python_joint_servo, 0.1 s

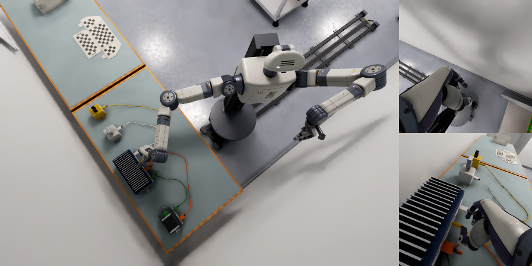R joints 39 83 -38 74 49 -101 144, 399 -761 71, 29 -28 -92, -86 -50 -12, 12, tips 18 28 107, 18 67 108, 7 44 68, -10 42 60, -22 40 54. L joints 152 36 -121 122 120 -82 159, 420 125 276, 20 -47 -86, -14 -88 45, 13, tips 15 -27 124, 15 -67 126, 7 -43 74, -10 -40 66, -21 -39 59. Torso joints 640. Base. Camera 609 -509 1450, -23 8 -97, 12 99 5
right.servo_j([0.681, 1.448, -0.655, 1.298, 0.859, -1.755, 2.517])
right.gripper.move(0.012)
right.move_thumb(0.018, 0.028, 0.107)
right.move_index(0.018, 0.067, 0.108)
right.move_middle(0.007, 0.044, 0.068)
right.move_ring(-0.010, 0.042, 0.060)
right.move_little(-0.022, 0.040, 0.054)
left.servo_j([2.651, 0.629, -2.107, 2.124, 2.093, -1.423, 2.775])
left.gripper.move(0.013)
left.move_thumb(0.015, -0.027, 0.124)
left.move_index(0.015, -0.067, 0.126)
left.move_middle(0.007, -0.043, 0.074)
left.move_ring(-0.010, -0.040, 0.066)
left.move_little(-0.021, -0.039, 0.059)
torso.move(0.640)
base.move(0.000, 0.000, 0.000)

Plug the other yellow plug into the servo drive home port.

right.servo_j([0.657, 1.600, -0.637, 1.481, 0.978, -1.766, 2.498])
right.gripper.move(0.013)
right.move_index(0.017, 0.066, 0.108)
right.move_middle(0.007, 0.044, 0.074)
right.move_ring(-0.010, 0.040, 0.064)
right.move_little(-0.021, 0.039, 0.058)
left.servo_j([2.651, 0.630, -2.107, 2.125, 2.093, -1.423, 2.775])
left.gripper.move(0.012)
left.move_thumb(0.016, -0.027, 0.124)
left.move_index(0.015, -0.066, 0.126)
left.move_middle(0.006, -0.043, 0.073)
